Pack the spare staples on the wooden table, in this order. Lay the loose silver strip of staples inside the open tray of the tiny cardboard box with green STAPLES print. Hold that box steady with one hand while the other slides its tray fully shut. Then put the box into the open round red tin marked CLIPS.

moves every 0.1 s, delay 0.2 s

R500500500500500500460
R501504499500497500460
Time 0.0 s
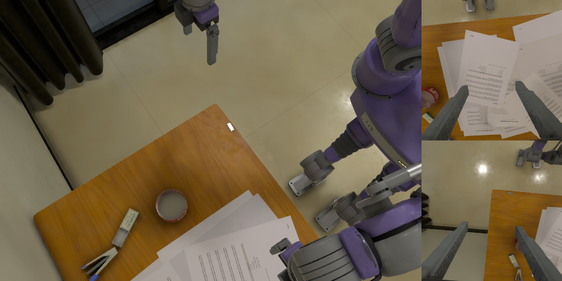C570 R495666366500600500556500417080e598605377 L538691253500600500556500417080e633611294

R504510498500493500460
R508522495500487500460
R512535492500478500460
R515546489501470500470
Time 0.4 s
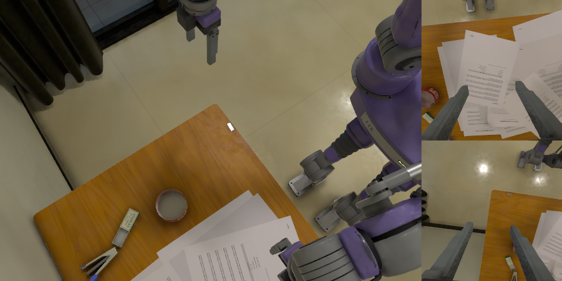C570 R496669365500600500562500422055e599605377 L538691254500600500556500417080e633611294

R518553487501466500500
R519557486500463500500
R520558487500462499500
R520558487501463499500
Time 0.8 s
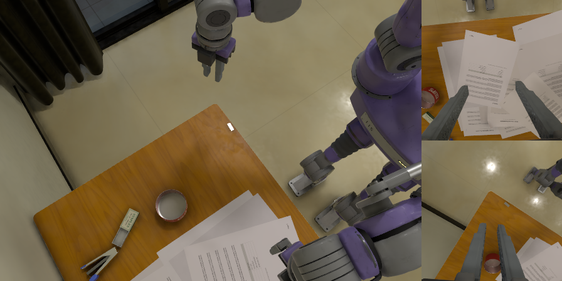C570 R503691360500600501591501459018e603604377 L538691253500600500556500417080e633611294

R519558486501463500500
R518557487500465500500
R516557489500469500500
R512554492500476500500
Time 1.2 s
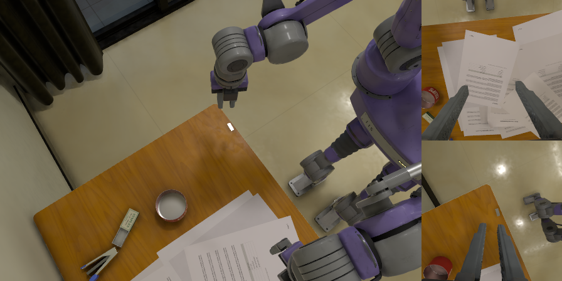C570 R512717354499600502599500515018e599605375 L538691253500600500556500417080e633611294

R508548494500485499500
R504536497500492499500
R501522499
R501511500
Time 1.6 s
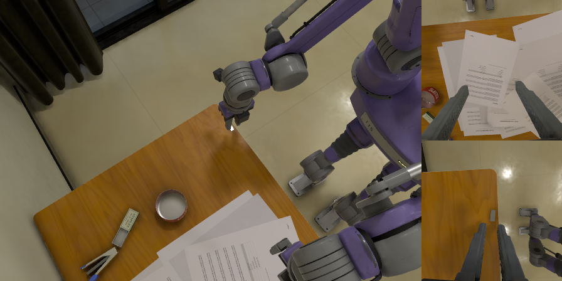C570 R516740351499600501589500545018e587609371 L538691253500600500556500417080e633611294

R500504500
hold
hold
R500501500
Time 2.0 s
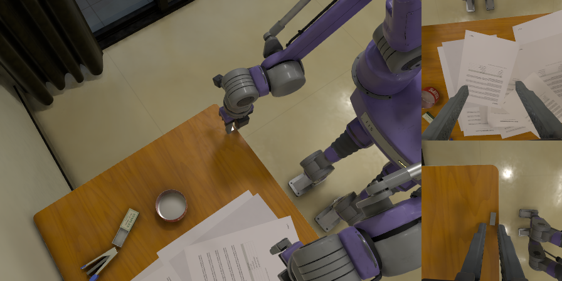C570 R517744351499600501589500546018e582612369 L538691254500600500556500417080e633611294

R501507500
R501512500
R501510500
R500506500
R500503500
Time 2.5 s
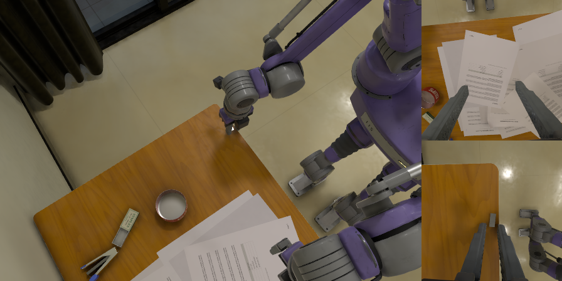C570 R517747351499600501589500546018e580613368 L538691254500600500556500417080e633611294

R500502500500501500490
hold
hold
hold
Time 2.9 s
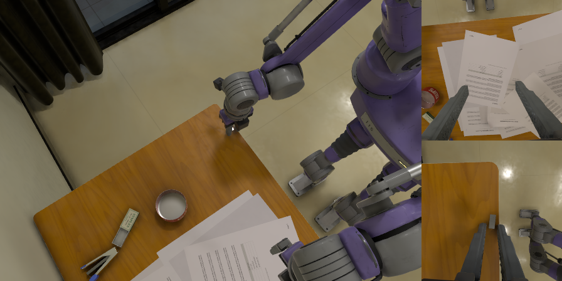C570 R517748351499600501589500546018e579614368 L539691254500600500556500417080e633611294

R500502500501500500497
hold
hold
R499498500
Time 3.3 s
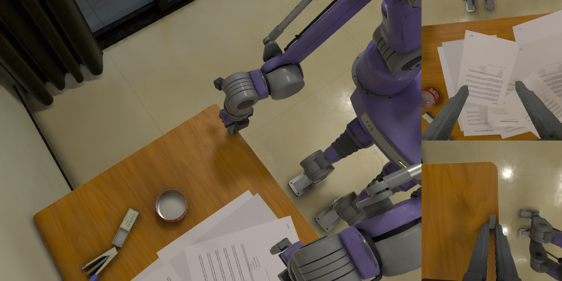C570 R517748351499600502589500545008e579614368 L539691254500600500556500417080e633611294

R498493498499500500500
R493483492498502500500
R486475485497505500500
R475472475494508500500
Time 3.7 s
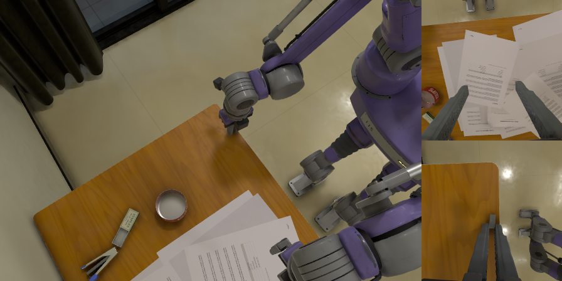C570 R517747350499600501589500545008e580613368 L538691253500600500556500417080e633612294

R466473466492511500500
R461479459490512500500
R459487456490513500500
R458494456490514500500
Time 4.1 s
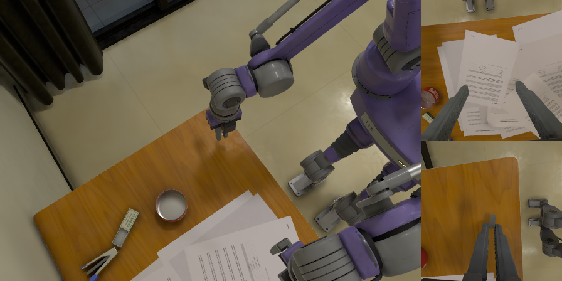C570 R506735340499600493594503534008e582612368 L539691254500600500556500417080e633611294

R457498456489514501500
R457500456489514501500
R457501456489514500500
R457501455489514500500
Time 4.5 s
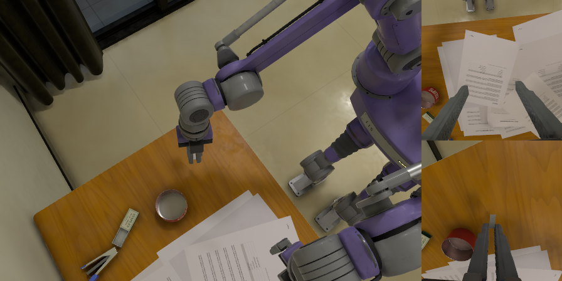C570 R488731321496598479599507514008e572619364 L538691253500600500556500417080e633611294

R457500455489514501500
R457500456489514501500
R458501456489514501500
R458504456489514501500
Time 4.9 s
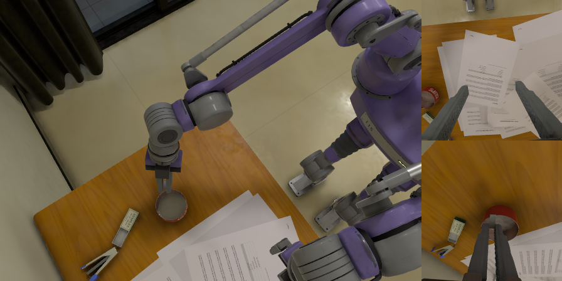C570 R469731301491593465599507491008e561630358 L538691253500600500556500417080e633611294

R458506456489513500500
R461509460490512500500
R467512466492511501500
R477511476494508501500
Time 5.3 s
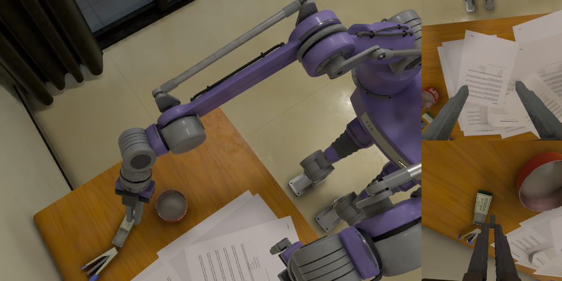C570 R450732281483587454595503470008e551647352 L538691253500600500556500417080e633611294

R486508486496505501500
R493504494
hold
hold
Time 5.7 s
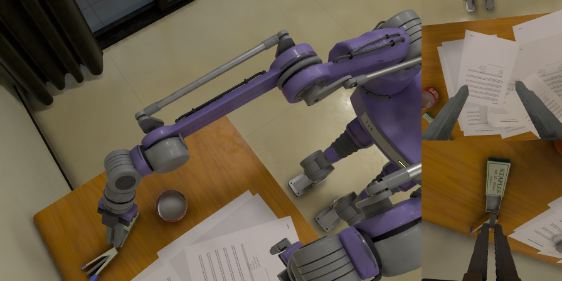C570 R439736270476582449591500458008e545663347 L538691253500600500556500417080e633611294

hold
R502506503
R503511506
R503514507499500500500
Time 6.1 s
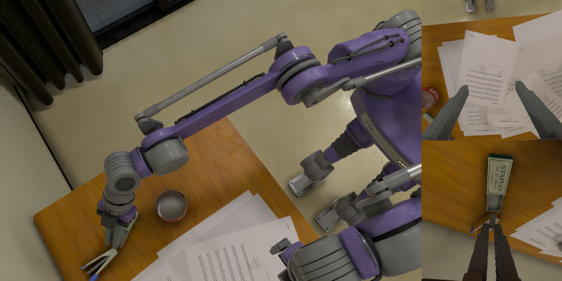C570 R439737270476582448591500458008e545664347 L538691253500600500556500417080e633611294

R503514506
R502510503
R501505501
hold
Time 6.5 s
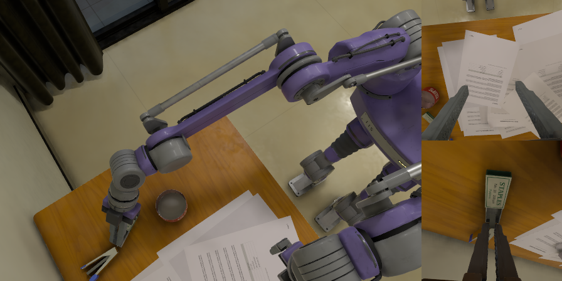C570 R440742273476581447591500458008e545662348 L538691254500600500556500417080e633611294

hold
hold
R500500500500500500510
hold
hold
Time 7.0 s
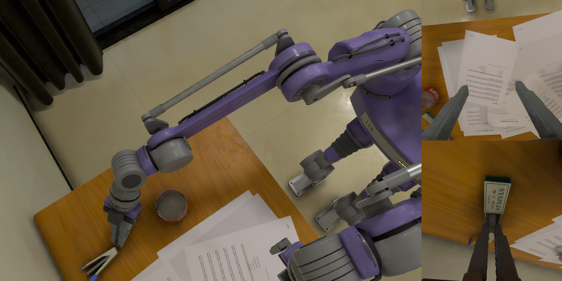C570 R440744273476582448591500458008e545663348 L538691254500600500556500417080e633611294

hold
R501500503501500500526
R503499507504500499500
R506498514507500497500
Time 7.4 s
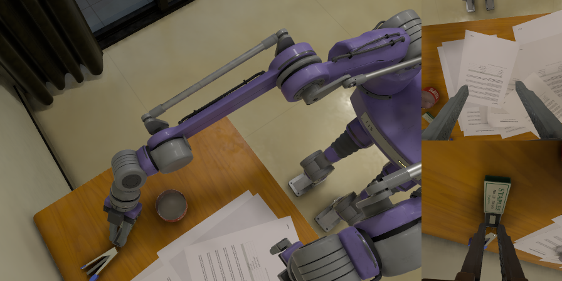C570 R440744273476582448591500458025e545663348 L538691253500600500556500417080e633611294

R510499522510500495500
R510499524511500495500
R508499518508500496500
R505500510505500497500
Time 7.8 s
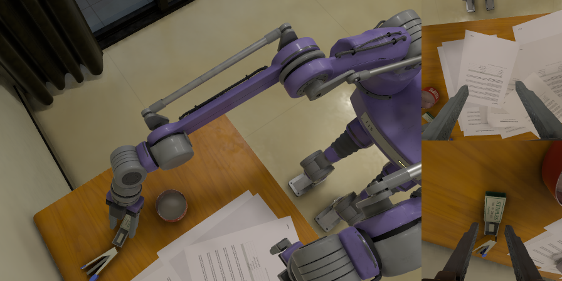C570 R444743280480588458591500458044e546659349 L538691253500600500556500417080e633611294

hold
hold
hold
hold
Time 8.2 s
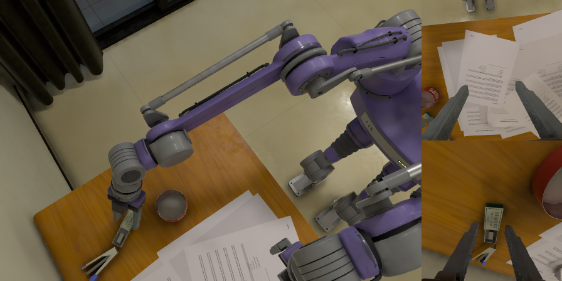C570 R445743284483592463591500458044e547658349 L538691254500600500556500417080e633611294

R500506500
R500511499
R500510499
R500506500
hold
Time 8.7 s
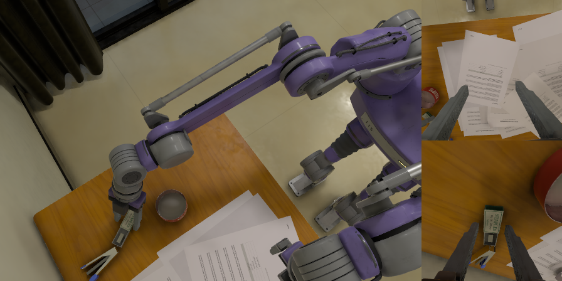C570 R445745284483592463591500458044e546659349 L538691254500600500556500417080e633611294

R500501500
R500500500499499500482
hold
hold
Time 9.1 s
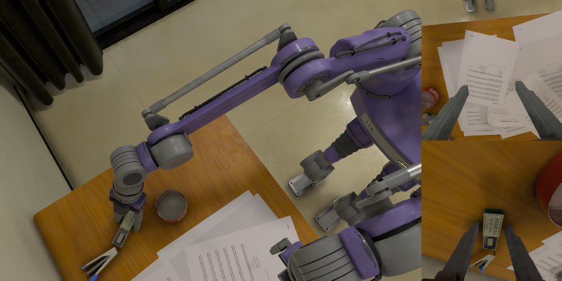C570 R445747284483592463591500458044e546660349 L538691254500600500556500417080e633611294

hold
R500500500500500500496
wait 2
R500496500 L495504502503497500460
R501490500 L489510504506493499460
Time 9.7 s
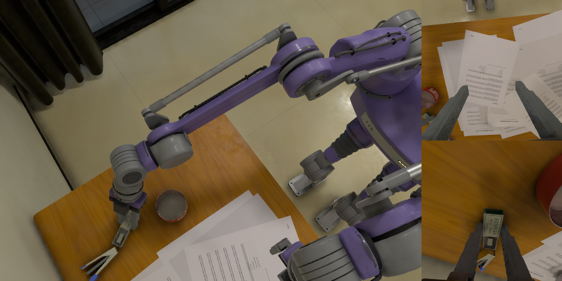C570 R445747284483591462591500459028e546660349 L538691253500600500556500417080e633611294

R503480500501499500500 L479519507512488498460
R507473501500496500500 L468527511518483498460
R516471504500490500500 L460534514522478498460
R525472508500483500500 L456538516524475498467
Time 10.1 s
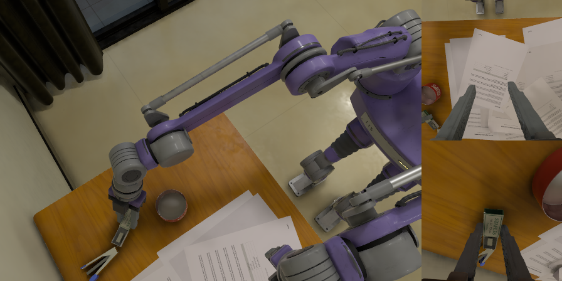C570 R446742284484591463591500459028e547657350 L533696256501599510565507424047e626616291

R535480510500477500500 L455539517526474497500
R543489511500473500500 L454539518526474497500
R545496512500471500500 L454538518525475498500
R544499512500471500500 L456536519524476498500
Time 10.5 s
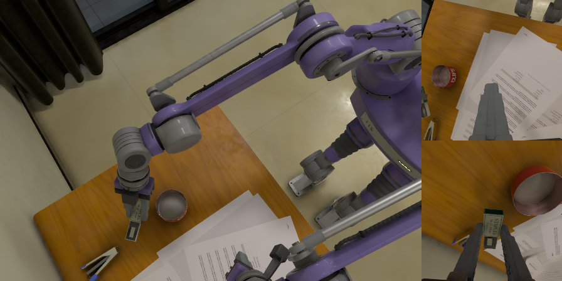C570 R457731287492591460598501482029e552644353 L514712262495590544587525458000e609634280

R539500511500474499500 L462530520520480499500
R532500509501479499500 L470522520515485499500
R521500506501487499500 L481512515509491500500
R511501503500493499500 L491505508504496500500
